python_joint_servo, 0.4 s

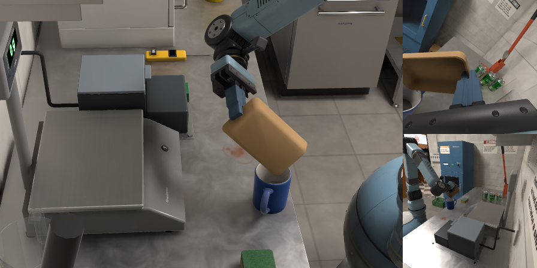R joints 66 17 4 116 70 94 -2, 565 -330 249, 70 68 -19, 57 -39 72, 2. Camera 1386 250 1032, -59 -49 -64, -65 76 3
arm.servo_j([1.156, 0.303, 0.070, 2.017, 1.219, 1.633, -0.039])
arm.gripper.move(0.002)

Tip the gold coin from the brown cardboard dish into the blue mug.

arm.servo_j([1.166, 0.313, 0.070, 2.022, 1.235, 1.652, -0.048])
arm.gripper.move(0.000)
